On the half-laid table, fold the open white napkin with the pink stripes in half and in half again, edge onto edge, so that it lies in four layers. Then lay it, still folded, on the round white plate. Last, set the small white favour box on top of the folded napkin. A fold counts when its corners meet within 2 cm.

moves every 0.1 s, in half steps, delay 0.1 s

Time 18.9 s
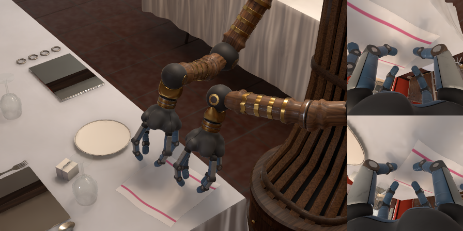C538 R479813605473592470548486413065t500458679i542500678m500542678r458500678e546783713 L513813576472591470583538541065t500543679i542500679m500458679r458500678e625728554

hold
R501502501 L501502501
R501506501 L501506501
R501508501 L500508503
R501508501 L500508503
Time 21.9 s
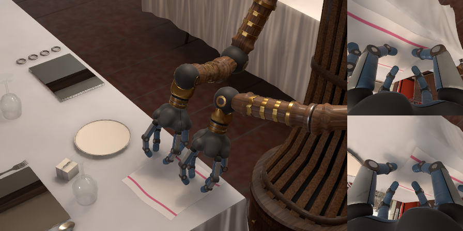C538 R488818615469591472540486409065t500458679i538502678m500542678r458500678e557791719 L517818582470591472587539532061t500538678i542500679m500458679r458500678e629732554

R527506527500508500500i513497503 L517506520500508500500t500513504
R526506528501508501500i514497503 L518506522500508500500
R526504525503508500500 L517506520500508500500t500514504
R523504523501506499500i516496504 L514506518503506500500t500515504
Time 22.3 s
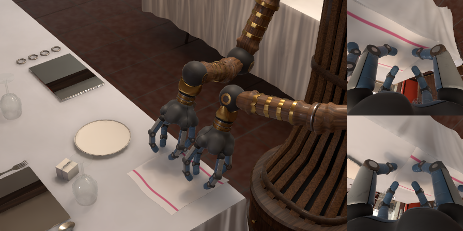C538 R493818620468591474534486407065t500458679i539501678m500542678r458500678e562794722 L520817585468591473588539526061t500539678i542500679m500458679r458500678e630731552

R516498515 L509500511503504500500t500515504
R507490507i515496504 L506490508500502500500t500516504
R503476503 L503476505
R503460503 L503462503e495478493
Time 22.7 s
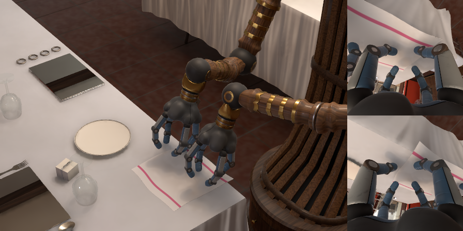C538 R495816622468591475532485406065t500458679i549498681m500542678r458500678e565795723 L522816587468591475589538524072t500549681i542500679m500458679r458500678e632731552

R501456501i497501499 L501456501t500497499
R501464501i490503498 L501462501t500490497
R501478501i489503497 L501478501t500489497
hold
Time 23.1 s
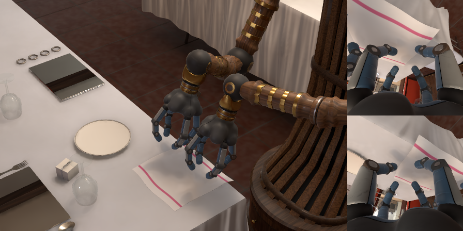C538 R495808622468591475532486406065t500458679i548499680m500542678r458500678e562794721 L522808587467591475589539524070t500548680i542500679m500458679r458500678e632727550

hold
Lt500498500
Ri499500500 Lt500499500
hold
L500498503
L499498504
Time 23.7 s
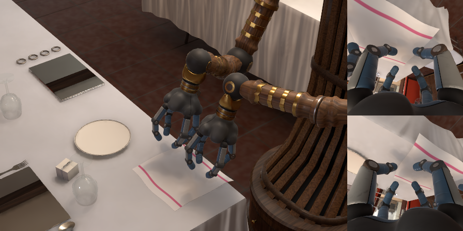C538 R495808622468591475532486406065t500458679i543500679m500542678r458500678e561793721 L522808587467591475589538524065t500542679i542500679m500458679r458500678e632726550

hold
hold
hold
R522498514492508506500 L525498511492506506500
R546496527482514511500 L549496523482512511500e528498487
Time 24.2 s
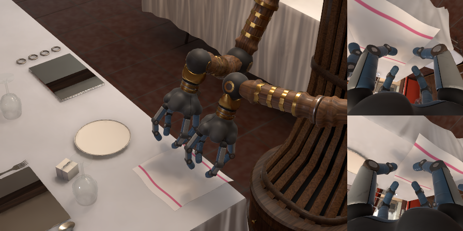C538 R495808622468591475532486406065t500458679i542500679m500542678r458500678e561793721 L522808587467591475589538524065t500542679i542500679m500458679r458500678e631726550

R561496533477516514500 L563494529477516514500e529498488
R564496533475516516500 L564494530474516514500e528502490
R561500530474516517500 L561500530474516514500e522506493
R550508528474516517500 L552510525474514514500e513510498
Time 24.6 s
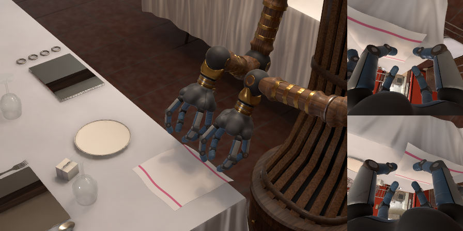C538 R507806629456583465524473407065t500458679i542500679m500542678r458500678e583801730 L533806593455582465586550507065t500542679i542500679m500458679r458500678e638726547

R544516526475514516500 L544516523474512514500e504518504
R540522525474514514500 L540522525474512514500e495520509
R535532523470514516500e630490559 L534532525471512514500
R530544524467514519500e618482572 L528542522467512516500
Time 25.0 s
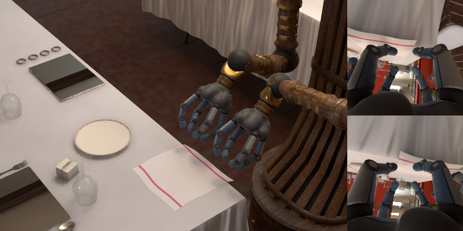C538 R516809634444570455517457411065t500458679i542500679m500542678r458500678e613804740 L543809597442569456580559487065t500542679i542500679m500458679r458500678e640729548

R524554521466512523500e596478575 L524552518466510520500
R518560516466510526500e572478569 L516558515467510522500
R509560508470506524500e544482550 L507556507473506521500e491566537
R500554500479502521500e521490524 L499550499480502520500e518574534
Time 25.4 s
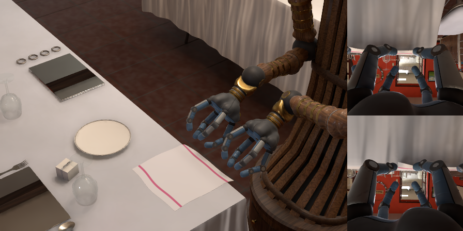C538 R520819637430547447518439423065t500458679i542500679m500542678r458500678e634800756 L548819601429547447569564465065t500542679i542500679m500458679r458500678e634739554

R500536497488500513500e506496508 L499534499488500513500e520554523
R501514499495500506500e501500501 L500512500e510522509
R501502501
R501500501
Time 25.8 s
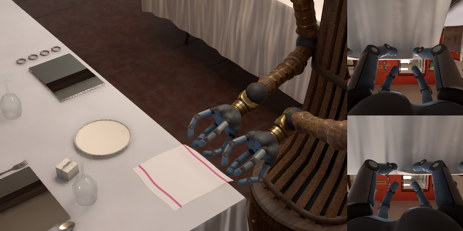C538 R520826637425534443524433429065t500458679i542500679m500542678r458500678e637798759 L548827600425534443562566458065t500542679i542500679m500458679r458500678e637750559

hold
hold
hold
R500500500
hold
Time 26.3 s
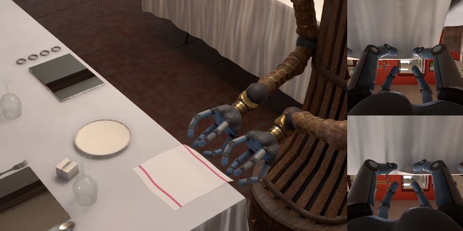C538 R520826637425534443524433429065t500458679i542500679m500542678r458500678e637798759 L548826600425534443562566458065t500542679i542500679m500458679r458500678e637750559

hold
R491500495 L491500495
R481502488 L481500488
R473504482 L473502482
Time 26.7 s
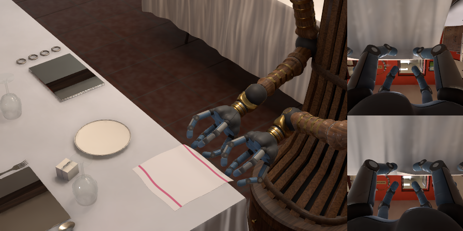C538 R519827636425534443524433429065t500458679i542500679m500542678r458500678e636799759 L546827599425534443562566458065t500542679i542500679m500458679r458500678e637750559

R469504478 L469504478
R472502480 L472502480
R478502486 L481500486e490488496
R490500494 L490500494
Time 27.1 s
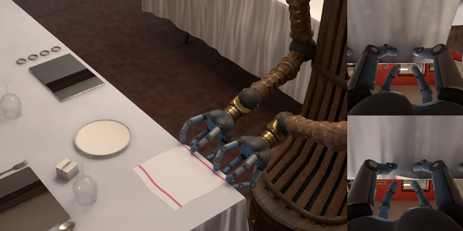C538 R512828631425534443524433429065t500458679i542500679m500542678r458500678e629801754 L540828595425534443562566458065t500542679i542500679m500458679r458500678e636749559

hold
hold
hold
R501494501t500503500i498500500m500498500r502500500 L501492501t500497500i498500500m500502500r502500500
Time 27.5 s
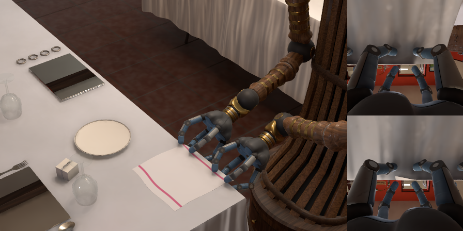C538 R512828630425534443524433429065t500458679i542500679m500542678r458500678e628802753 L539828594425534443562566458065t500542679i542500679m500458679r458500678e635748558

R501488501t500505500i495500500m500496500r504500500 L501486501t500495500i496500500m500504500r504500500
R500482503t500505500 L501482501t500495500i496500500m500504500
R502478504t500505500i495500500m500496500r504500500 L502480504t500495500i496500500m500504500r504500500
R503478503t500505500i495500500m500496500r504500500 L502478504t500495500i496500500m500504500r504500500
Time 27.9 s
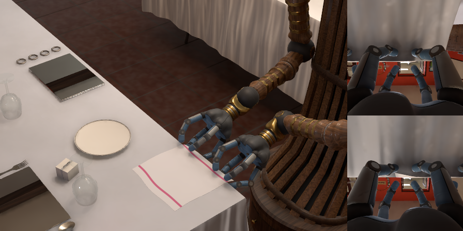C538 R512825631425534443524433429057t500463679i538500679m500539678r461500678e628802754 L539825594425534443562566458056t500537679i539500679m500461679r461500678e636746558

R501480501t500505500i495500500m500496500r504500500 L501478501t500495500i496500500m500504500r504500500
R500480500t500505500i495500500m500496500r504500500 L500480500t500495500i496500500m500504500r504500500
R497482500t500505500i495500500m500496500r504500500 L497482500t500495500i496500500m500504500r504500500
R496484499t500505500i495500500m500496500r504500500 L496486499t500495500i496500500m500504500r504500500
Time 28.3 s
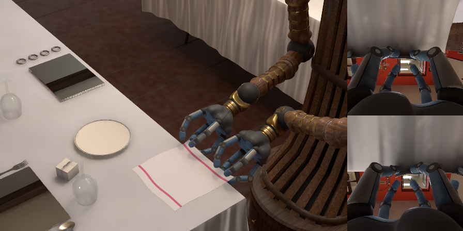C538 R512821630425534443524433429046t500469679i533500679m500534679r466500679e627802754 L539821594425534443562566458045t500531679i534500679m500466679r466500679e636745556

R494486498t500505500i495500500m500496500r504500500 L497488497t500495500i496500500m500505500r504500500
R496490496t500505500i495500500m500496500r504500500 L496492496t500495500i495500500m500505500r504500500
R491492495t500506499i495500500m500496500r504500500 L494496498t500495500i495500500m500505500r504500500e493492499
R493498496t500505500i495500500m500495500r505500500 L496498499t500495500i495500500m500505500r504500500
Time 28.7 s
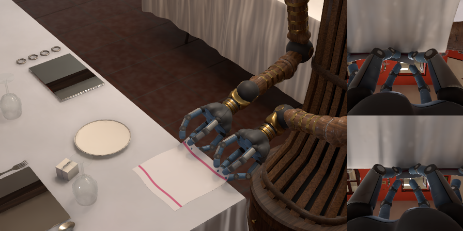C538 R511819630425534443523433429035t500475679i527500679m500530679r470500679e626802753 L538819593425534443562566458034t500525679i529500679m500471679r470500679e636743555

Rt500505500i495500500m500495500r505500500 L496500499t500495500i496500500m500505500r505500500
Rt500504500i494500500m500495500r505500500 L499500499t500495500i496500500m500505500r505500500
Rt500505500i495500500m500495500r505500500 Lt500495500i496500501m500505500r505500500
R501500501t500505500i495500500m500495500r505500500 Lt500495500i496500501m500505500r505500500
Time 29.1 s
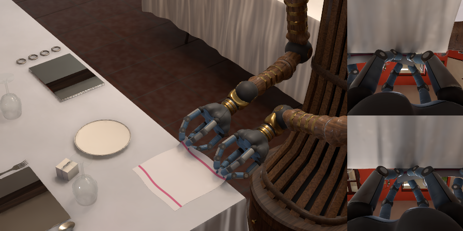C538 R510819629425534443523433429024t500481679i520500679m500524679r476500679e625802753 L537819593425534443562566458022t500518679i523500678m500477679r475500679e635742555

Rt500505500i494500500m500495500r505500500 Lt500495500i496500500m500505500r505500500
Rt500505500i495500500m500495500r505500500 Lt500495500i494500500m500505500r505500500
Rt500505500i494500500m500495500r505500500 Lt500495500i494500500m500506500r505500500
Rt500505500i494500500m500495500r505500500 Lt500494500i495500500m500506500r505500500
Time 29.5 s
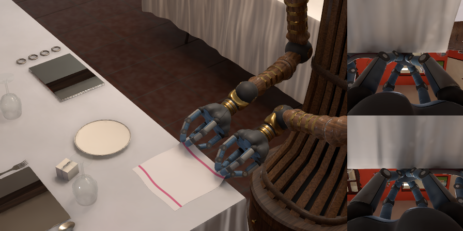C538 R510819629425534443524433429012t500487679i514500679m500518679r481500679e625802753 L538819593425534443562566458010t500512679i518500679m500482679r481500679e635742555

Rt500505500i494500500m500494500r506500500 Lt500494500i494500500m500506500r506500500
Rt500506500i492499500m500494500r506500500 Lt500494499i494500499m500506499r506500499
Rt500507499i491499500m500493499r507500499 Lt500492500i493500499m500507499r507501499
Rt500509499i490500498m501491498r509499498 Li492500498m500508499r504501498
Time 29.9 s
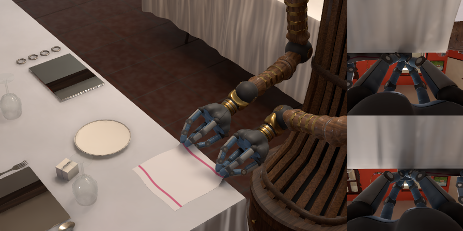C538 R510819629425534443524433429006t500489681i511500682m499515681r484501681e625802753 L538819593425534443562566458002t500509681i514499681m499487680r483499681e635742555

Rm501490499r505499497 Lt500496497i490501499m501510500
Rt500511496i488499495m502488496r510499495 Li489500499m501508499
Rt500520490i474499487m501477486r523498487 Lt500486493i483500489m501516489r517503491
Rt500527484i461500477m502466475r534498478 Lt500476488i471499479m502527479r529502483
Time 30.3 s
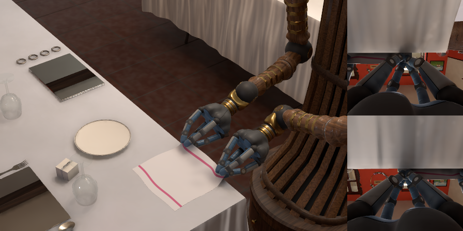C538 R510819629425534443524433429002t500491683i511500684m498513683r485503681e625802753 L538819593425534443562566458000t500509682i513501684m498490683r483498681e635742555

Rt500531481i456500471m503462471r538497474 Lt500469483i463499469m503537470r538502475
Lt500471482i463500471m503536472
Lt500471482i463500472
hold
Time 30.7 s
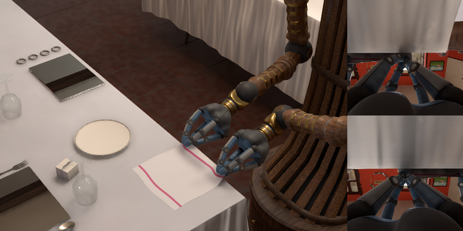C538 R510819629425534443524433429001t500493682i510502684m498513682r489503680e625802753 L537819593425534443562566458000t500505682i513500681m499490680r486496680e635742555

Lm501535474
hold
hold
hold
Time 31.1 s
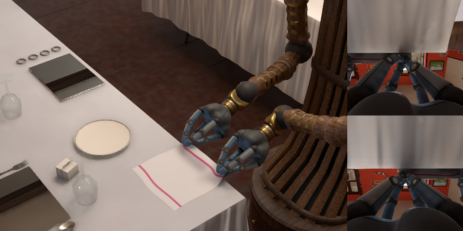C538 R510819629425534443524433429001t500493682i510502684m498513682r489503680e625802753 L538819593425533443562566458000t500505681i513500681m499490680r486495681e635743555

hold
hold
hold
hold
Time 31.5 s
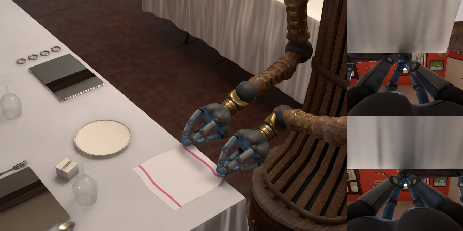C538 R510819629425534443524433429001t500493682i510502684m498513682r489503680e625802753 L537819593425534443562566458000t500505681i513500682m499490680r486495681e635743556

hold
hold
hold
hold
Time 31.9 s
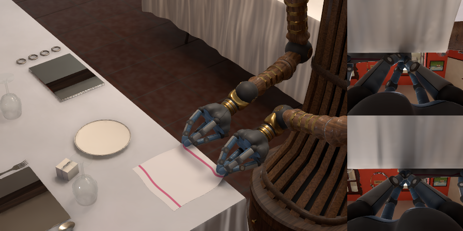C538 R510819629425534443524433429001t500493682i510502684m498513682r489503680e625802753 L537819593425534443562566458000t500505681i513500682m499490680r486495680e635742555

hold
hold
Re508498491
hold
